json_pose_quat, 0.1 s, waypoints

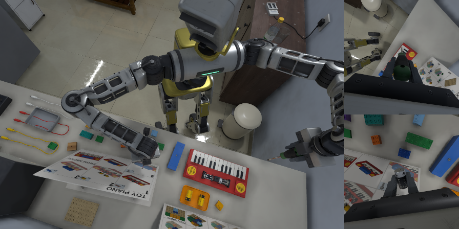R 330 -337 141, -3 -14 -99, 2 99 -14, 24. L 488 177 352, -1 0 -100, 98 -18 -1, 33. Base. Camera 478 -294 937, -37 16 -92, 27 96 6
{"right": {"position": [0.330, -0.337, 0.141], "rotation": [0.016, -0.012, -0.997, 0.070], "gripper": 0.024}, "left": {"position": [0.488, 0.177, 0.352], "rotation": [0.003, -0.768, -0.641, 0.001], "gripper": 0.033}, "base": [0.000, 0.000, 0.000]}

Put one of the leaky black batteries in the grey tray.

{"right": {"position": [0.261, -0.474, 0.161], "rotation": [0.001, -0.239, -0.965, 0.109], "gripper": 0.000}, "left": {"rotation": [0.001, -0.769, -0.639, 0.000], "gripper": 0.023}}
